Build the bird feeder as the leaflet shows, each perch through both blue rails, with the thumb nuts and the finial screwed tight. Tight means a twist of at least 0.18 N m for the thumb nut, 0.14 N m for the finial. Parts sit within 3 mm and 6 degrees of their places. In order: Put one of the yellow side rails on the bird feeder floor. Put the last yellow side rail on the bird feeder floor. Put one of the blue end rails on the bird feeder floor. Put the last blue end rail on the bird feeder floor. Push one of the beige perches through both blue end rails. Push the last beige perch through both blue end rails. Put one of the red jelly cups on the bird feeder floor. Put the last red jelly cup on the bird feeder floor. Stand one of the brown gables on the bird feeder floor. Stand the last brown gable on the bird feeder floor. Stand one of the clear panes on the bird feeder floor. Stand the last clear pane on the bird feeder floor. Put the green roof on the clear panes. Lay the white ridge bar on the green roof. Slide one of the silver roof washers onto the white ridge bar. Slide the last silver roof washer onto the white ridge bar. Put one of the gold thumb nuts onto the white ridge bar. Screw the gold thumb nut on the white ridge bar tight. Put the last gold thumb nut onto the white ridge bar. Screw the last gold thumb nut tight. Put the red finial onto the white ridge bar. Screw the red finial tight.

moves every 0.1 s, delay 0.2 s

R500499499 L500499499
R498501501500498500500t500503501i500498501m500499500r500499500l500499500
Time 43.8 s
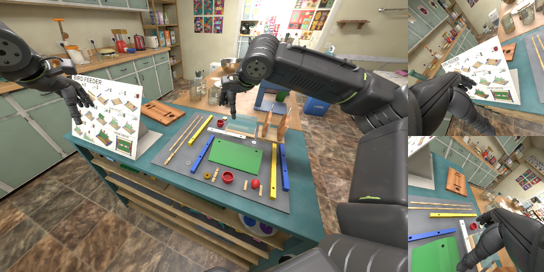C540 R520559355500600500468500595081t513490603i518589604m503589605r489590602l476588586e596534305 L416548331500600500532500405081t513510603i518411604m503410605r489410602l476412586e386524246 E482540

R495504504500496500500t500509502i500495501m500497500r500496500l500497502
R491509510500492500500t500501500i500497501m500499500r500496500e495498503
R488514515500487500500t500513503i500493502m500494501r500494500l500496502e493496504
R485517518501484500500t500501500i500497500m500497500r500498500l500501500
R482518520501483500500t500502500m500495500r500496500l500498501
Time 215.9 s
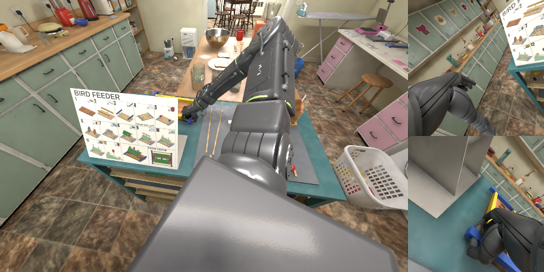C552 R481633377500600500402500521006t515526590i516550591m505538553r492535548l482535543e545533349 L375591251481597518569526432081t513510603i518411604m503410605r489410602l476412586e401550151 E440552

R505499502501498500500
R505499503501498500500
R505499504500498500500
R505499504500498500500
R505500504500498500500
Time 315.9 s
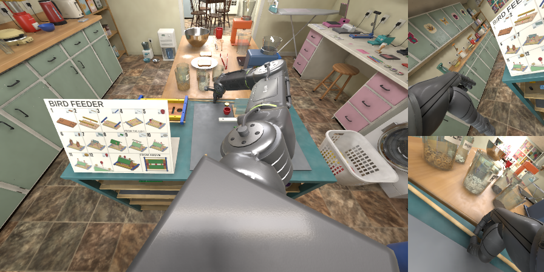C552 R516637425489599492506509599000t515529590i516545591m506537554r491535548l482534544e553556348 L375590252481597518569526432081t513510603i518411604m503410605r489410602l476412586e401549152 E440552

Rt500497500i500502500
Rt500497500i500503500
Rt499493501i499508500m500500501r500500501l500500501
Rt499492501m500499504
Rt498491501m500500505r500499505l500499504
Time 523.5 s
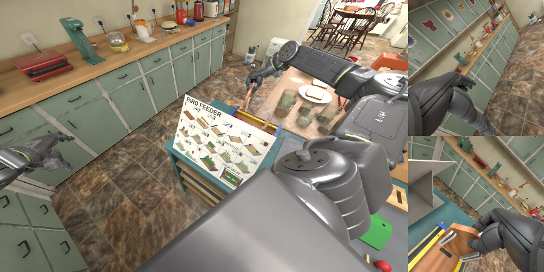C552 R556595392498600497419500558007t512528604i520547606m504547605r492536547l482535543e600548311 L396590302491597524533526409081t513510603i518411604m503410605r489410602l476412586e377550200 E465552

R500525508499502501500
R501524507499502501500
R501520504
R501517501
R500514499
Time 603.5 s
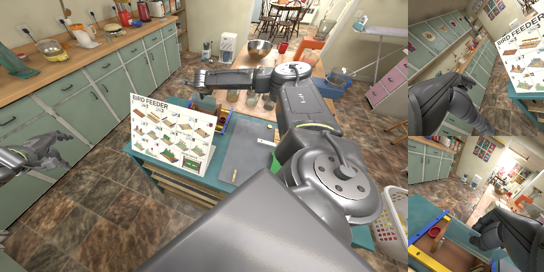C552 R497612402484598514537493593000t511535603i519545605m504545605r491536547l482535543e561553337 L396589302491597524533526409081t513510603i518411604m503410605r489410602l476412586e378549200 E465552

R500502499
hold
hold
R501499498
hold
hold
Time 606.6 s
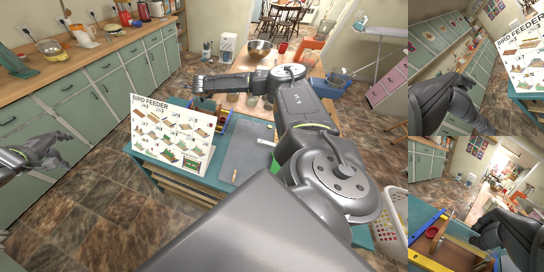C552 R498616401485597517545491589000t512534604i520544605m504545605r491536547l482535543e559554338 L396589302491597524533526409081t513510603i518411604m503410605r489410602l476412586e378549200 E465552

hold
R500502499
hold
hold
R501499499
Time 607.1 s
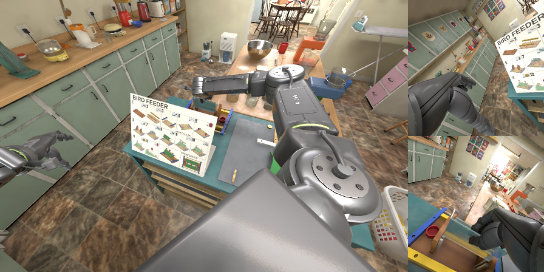C552 R497618402485597517545491589000t512534604i520544605m504545605r491536547l482535543e558555338 L396589302491597524533526409081t513510603i518411604m503410605r489410602l476412586e378549200 E465552

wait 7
R500499498499501500500
hold
R500499499498500500500
hold
R500499500499500500500
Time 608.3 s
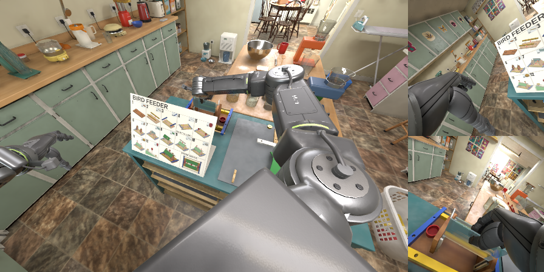C552 R497618401485597517545492589000t512534604i520544605m504545605r491536547l482535543e558555338 L396589302491597524533526409081t513510603i518411604m503410605r489410602l476412586e378549200 E465552

R500499499499500500500
R500499499498500500500
hold
hold
R500499499499500500500
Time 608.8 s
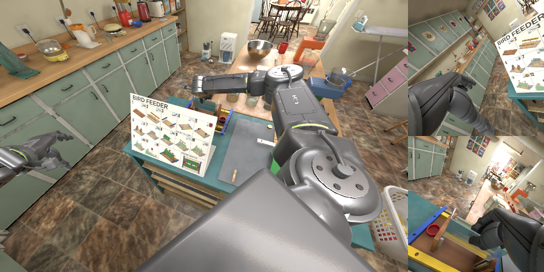C552 R497618402485598514545494589000t512534604i520544605m504545605r491536547l482535543e557555338 L396589302491597524533526409081t513510603i518411604m503410605r489410602l476412586e378549200 E465552

hold
hold
R500500498
hold
hold
hold
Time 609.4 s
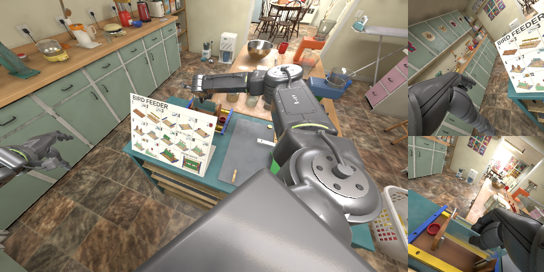C552 R497618402485598513545495589000t512534604i520544605m504545605r491536547l482535543e557555338 L396589302491597524533526409081t513510603i518411604m503410605r489410602l476412586e378549200 E465552

hold
hold
Rt503516493
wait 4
R501498499
hold
R501499500
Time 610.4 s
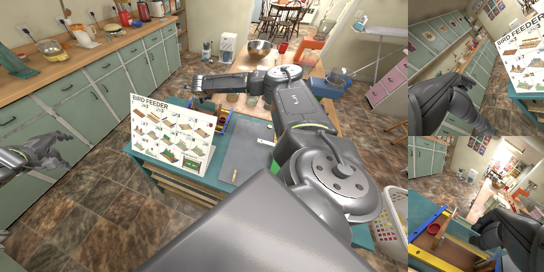C552 R497618401485598513545495589000t512534604i520544605m504545605r491536547l482535543e557555338 L396589302491597524533526409081t513510603i518411604m503410605r489410602l476412586e378549200 E465552

hold
R501500499
hold
hold
R501499499
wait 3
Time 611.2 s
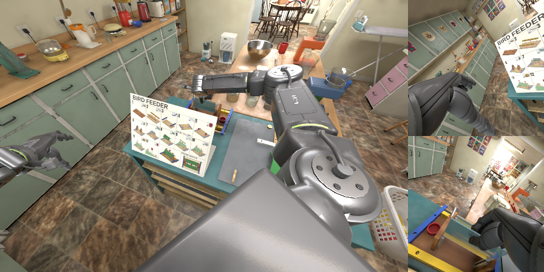C552 R497618402485598513545495589000t512534604i520544605m504545605r491536547l482535543e557555338 L396589302491597524533526409081t513510603i518411604m503410605r489410602l476412586e378549200 E465552

hold
hold
hold
hold
Rt503515494i497491496
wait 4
R501500499
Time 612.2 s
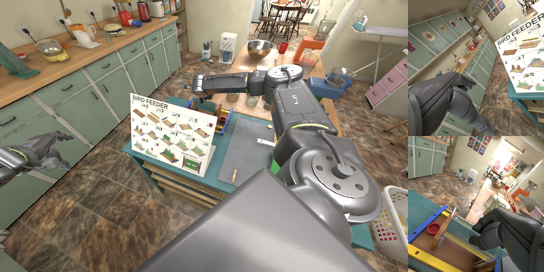C552 R497618402485598513545495589000t512534604i518544605m504545605r491536547l482535543e557555338 L396589302491597524533526409081t513510603i518411604m503410605r489410602l476412586e378549200 E465552

R501500498
R501501498
hold
hold
R501500499
hold
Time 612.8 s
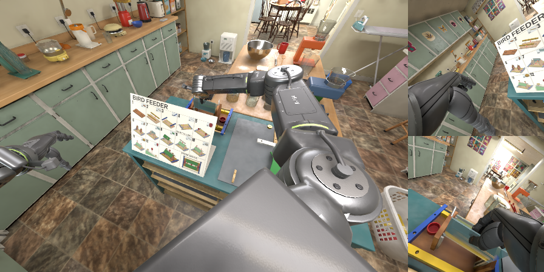C552 R498619401485598513545495589000t512534604i518544605m504545605r491536547l482535543e557555338 L396589302491597524533526409081t513510603i518411604m503410605r489410602l476412586e378549200 E465552

R501501499
R500501500
hold
hold
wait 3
Rt502515494i499492496
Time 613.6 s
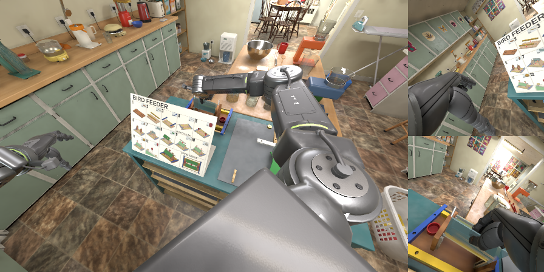C552 R497619402485598513545495589000t512534604i518544605m504545605r491536547l482535543e557555338 L396589302491597524533526409081t513510603i518411604m503410605r489410602l476412586e378549200 E465552

hold
hold
R500500499
hold
R500499499
hold
R500499498500499500500
hold
R500498499500498500500
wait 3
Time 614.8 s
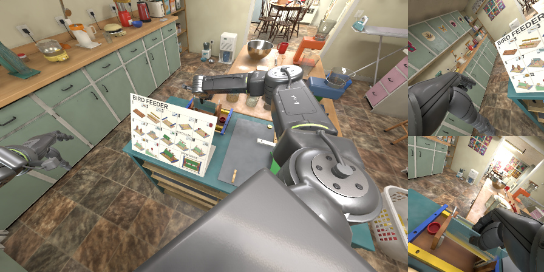C552 R497619401485598512544496590000t512534604i518545604m504545605r491536547l482535543e557555338 L396589302491597524533526409081t513510603i518411604m503410605r489410602l476412586e378549200 E465552

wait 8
R501499499500499500500
hold
hold
R501498499500499500500
hold
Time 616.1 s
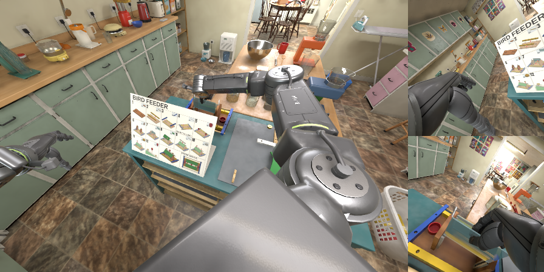C552 R497618402485598512543496590000t512534604i518545604m504545605r491536547l482535543e558555338 L396589302491597524533526409081t513510603i518411604m503410605r489410602l476412586e378549200 E465552

R500498500500499500500
R500499500501499500500
hold
R500499499500499500500
Rt501515494i500492497
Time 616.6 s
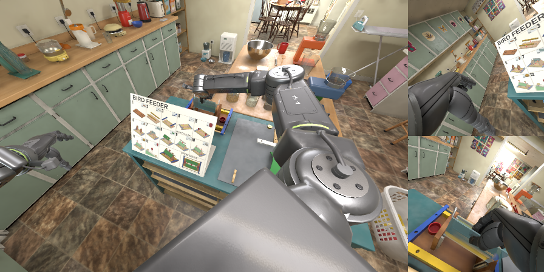C552 R497618402485598512542495591000t512534604i518545604m504545605r491536547l482535543e558555338 L396589302491597524533526409081t513510603i518411604m503410605r489410602l476412586e378549200 E465552

hold
hold
hold
hold
hold
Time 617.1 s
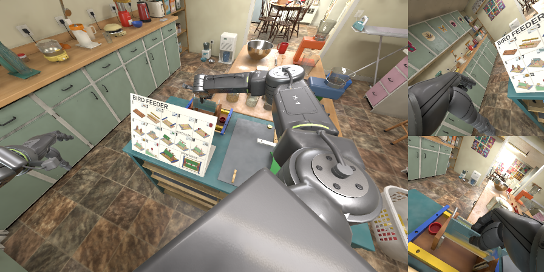C552 R497618402485598512541496591000t511534604i520544605m504545605r491536547l482535543e558555338 L396589302491597524533526409081t513510603i518411604m503410605r489410602l476412586e378549200 E465552

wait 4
R501499498
R501499498500501500500
R501499498
R501499498501501500500
R501499497501501500500
R501499497500502500500
R501499498
hold
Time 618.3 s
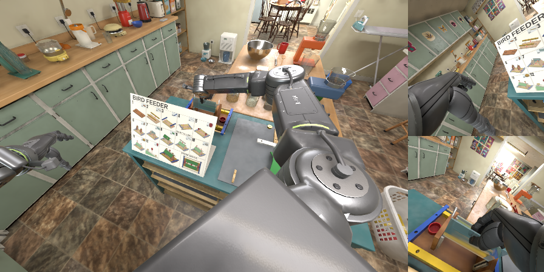C552 R498618402485598512542495591000t511534604i520544605m504545605r491536547l482535543e558555338 L396589302491597524533526409081t513510603i518411604m503410605r489410602l476412586e378549200 E465552

R501499499500501501500t502515494
hold
R501498498
hold
hold
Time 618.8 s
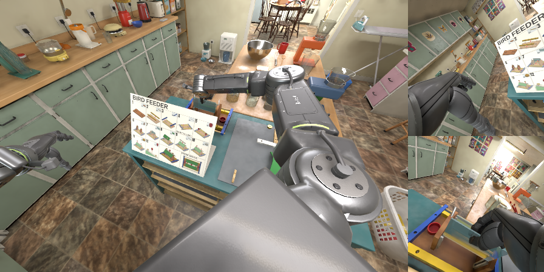C552 R498618401484598512544496590000t512534604i520544605m504545605r491536547l482535543e558555338 L396589302491597524533526409081t513510603i518411604m503410605r489410602l476412586e378549200 E465552

hold
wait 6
Rt503515493i497492496m500492495
hold
hold
R500500499501501500500
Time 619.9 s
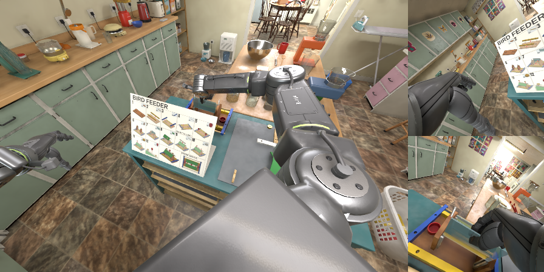C552 R498618401484598512544496590000t512534604i519544605m505545605r491536547l482535543e558555338 L396589302491597524533526409081t513510603i518411604m503410605r489410602l476412586e378549200 E465552

hold
hold
R500499500500500500500
R500500500
hold
R501501499
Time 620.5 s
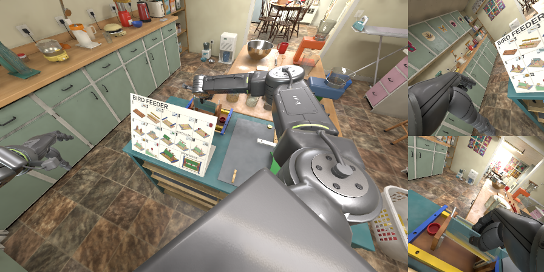C552 R498618401485598513545495589000t512534604i519544604m505545604r491536547l482535543e558555338 L396589302491597524533526409081t513510603i518411604m503410605r489410602l476412586e378549200 E465552

hold
hold
hold
R500500499
Ri499493497m500493497
hold
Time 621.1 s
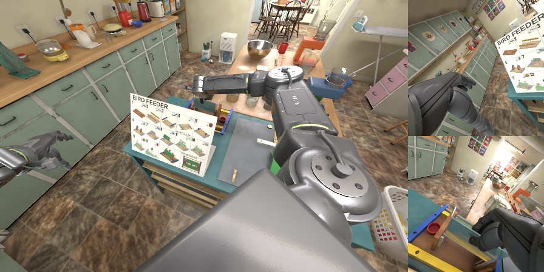C552 R498619402484598513544495589000t512534604i519544604m505545604r491536547l482535543e558556338 L396589302491597524533526409081t513510603i518411604m503410605r489410602l476412586e378549200 E465552

hold
R501499499
hold
hold
hold
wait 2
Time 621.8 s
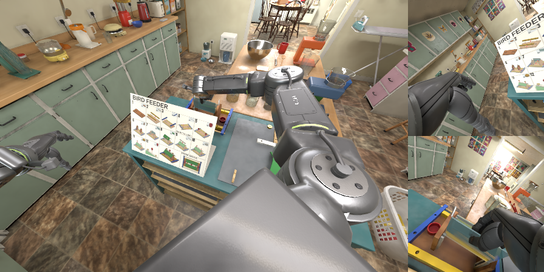C552 R498619402485598513544495589000t512534604i519545604m506545605r491536547l482535543e558556338 L396589302491597524533526409081t513510603i518411604m503410605r489410602l476412586e378549200 E465552

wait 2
R501500499
hold
R500500499500499500500
hold
R500500499500499500500
R501500499500499500500
hold
R501500499500499500500
R500500499500499500500
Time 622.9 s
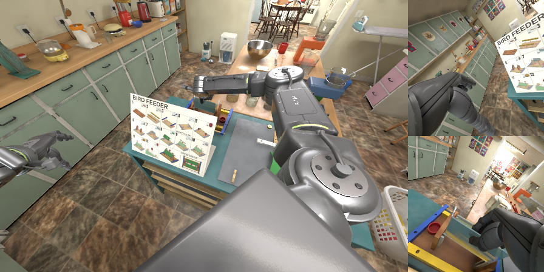C552 R498619402484598513543495590000t512534604i519545604m506545605r491536547l482535543e558556338 L396589302491597524533526409081t513510603i518411604m503410605r489410602l476412586e378549200 E465552

hold
R500500499500499500500
R500500498500498500500
hold
R500500499
hold
R501501500500499500500
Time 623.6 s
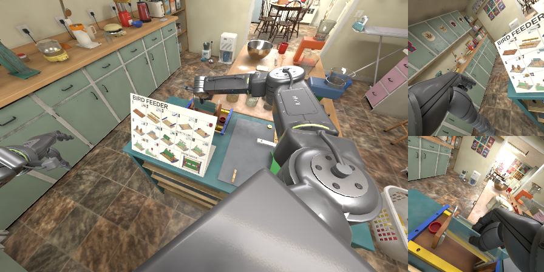C552 R497619401484598512541495591000t512534604i519545604m506545604r491536547l482535543e559556338 L396589302491597524533526409081t513510603i518411604m503410605r489410602l476412586e378549200 E465552

hold
Rt501515494m499493496
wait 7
R500500499
hold
R500500499500499500500
hold
hold
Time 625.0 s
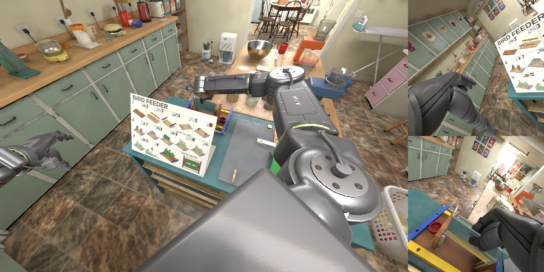C552 R497619402484598512540495592000t512534604i519545604m506544604r491536547l482535543e559556338 L396589302491597524533526409081t513510603i518411604m503410605r489410602l476412586e378549200 E465552

hold
hold
hold
R501500500
hold
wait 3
